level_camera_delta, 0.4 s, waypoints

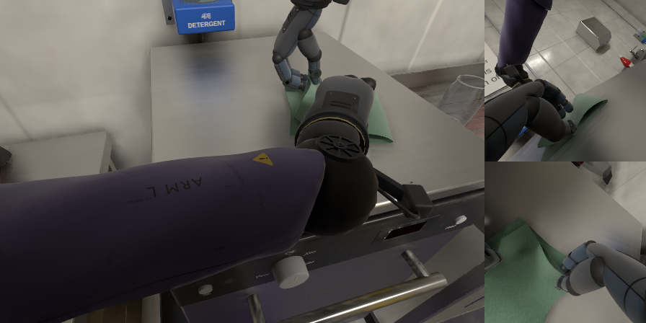R 114 204 412, 56 83 5, -82 55 17, 0, tips 17 32 107, 26 47 108, 7 47 108. L 141 206 297, 24 73 64, -25 68 -69, 14, tips 17 -25 105, 26 -55 106, 7 -55 106. Head -15 44. Camera 1352, 0 70 72, 100 0 0

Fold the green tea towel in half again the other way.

R490497496t504537479i500476484m500485492 L500501500500500500504t500503501i500500500m500500500 E500500
